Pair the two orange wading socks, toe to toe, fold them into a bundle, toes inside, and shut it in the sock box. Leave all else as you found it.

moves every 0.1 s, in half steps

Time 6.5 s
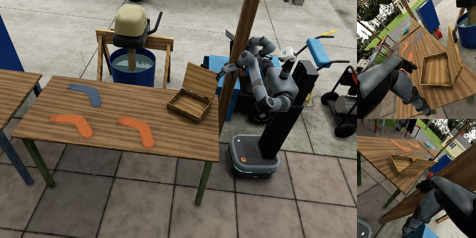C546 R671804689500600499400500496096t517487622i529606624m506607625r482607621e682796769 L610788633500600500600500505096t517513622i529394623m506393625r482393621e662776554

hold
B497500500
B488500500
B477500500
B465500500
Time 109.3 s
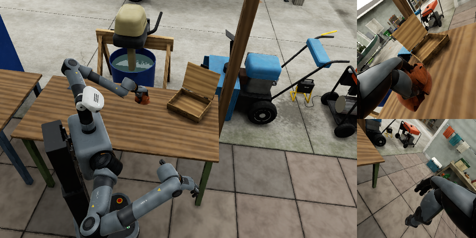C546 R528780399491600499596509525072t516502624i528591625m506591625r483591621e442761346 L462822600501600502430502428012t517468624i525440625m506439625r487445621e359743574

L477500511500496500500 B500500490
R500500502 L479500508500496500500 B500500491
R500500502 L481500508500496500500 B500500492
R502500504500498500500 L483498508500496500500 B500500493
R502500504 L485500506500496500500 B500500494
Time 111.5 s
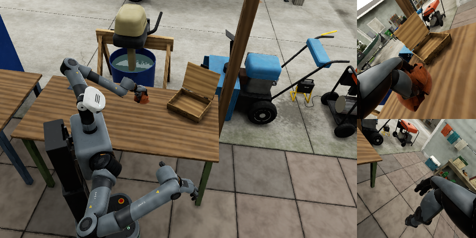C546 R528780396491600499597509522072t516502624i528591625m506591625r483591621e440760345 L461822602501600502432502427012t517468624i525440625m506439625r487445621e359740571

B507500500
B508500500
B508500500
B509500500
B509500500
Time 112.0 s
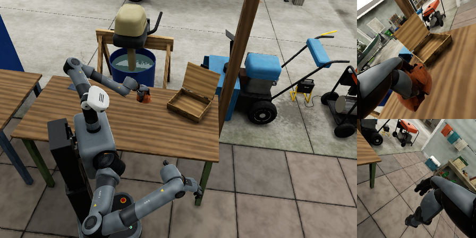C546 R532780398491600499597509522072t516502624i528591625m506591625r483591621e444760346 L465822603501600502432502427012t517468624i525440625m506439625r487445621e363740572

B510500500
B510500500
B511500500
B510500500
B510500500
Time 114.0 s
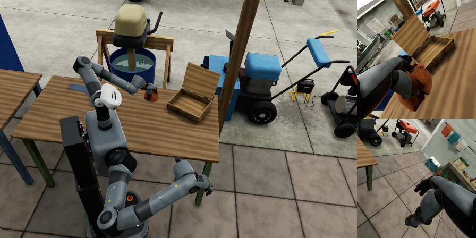C546 R545780403491600499597509522072t516502624i528591625m506591625r483591621e457760352 L478822609501600502432502427012t517468624i525440625m506439625r487445621e376740578

B507500500
B507500500
B508500500
B509500500
B510500500
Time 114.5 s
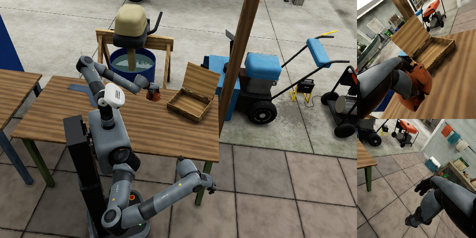C546 R549780405491600499597509522072t516502624i528591625m506591625r483591621e461760353 L482822610501600502432502427012t517468624i525440625m506439625r487445621e380740579

B510500500
B511500501
B511500501
B510500500
B509500500
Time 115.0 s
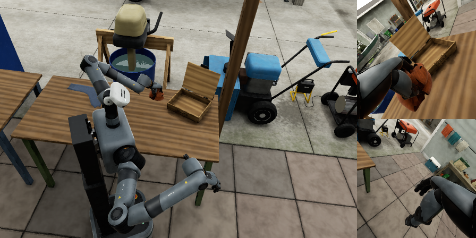C546 R555780407491600499597509522072t516502624i528591625m506591625r483591621e466760356 L487822613501600502432502427012t517468624i525440625m506439625r487445621e385740581

B509500500
B509500500
B508500500
B507500500
B506500500
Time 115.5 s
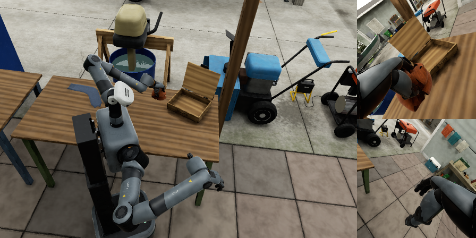C546 R559780409491600499597509523072t516502624i528591625m506591625r483591621e471760357 L491822614501600502432502427012t517468624i525440625m506439625r487445621e390740583

B505500500
B504500500
B503500500
hold
hold
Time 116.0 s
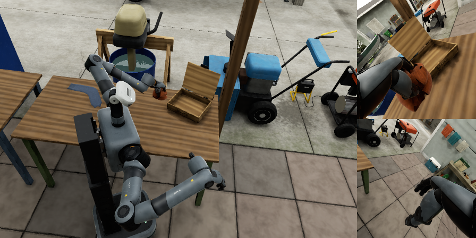C546 R561780410491600499597509523072t516502624i528591625m506591625r483591621e472760358 L493822615501600502432502427012t517468624i525440625m506439625r487445621e391740584

B501500500
B503500500
B504500500
B505500500
B506500500
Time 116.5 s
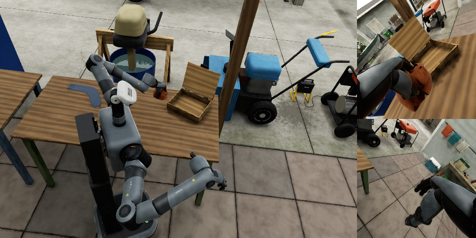C546 R562780410491600499597509523072t516502624i528591625m506591625r483591621e474760359 L495822616501600502432502427012t517468624i525440625m506439625r487445621e393740585

B507500500
B508500500
B509500500
B510500500
B510500500
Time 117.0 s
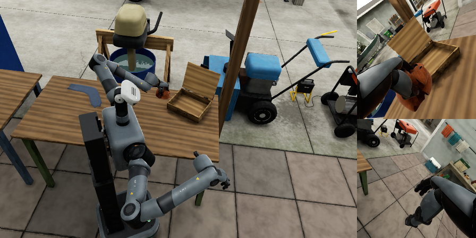C546 R567780412491600499597509523072t516502624i528591625m506591625r483591621e478760360 L499822617501600502432502427012t517468624i525440625m506439625r487445621e397740586

B510500500
B510500500
B511500500
B510500500
B510500500
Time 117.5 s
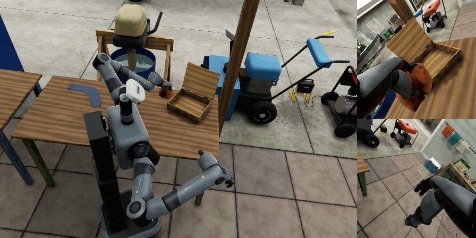C546 R572780414491600499597509523072t516502624i528591625m506591625r483591621e483760363 L504822620501600502432502427012t517468624i525440625m506439625r487445621e402740589

B509500501
B508500501
B507500500
B507500500
B506500500
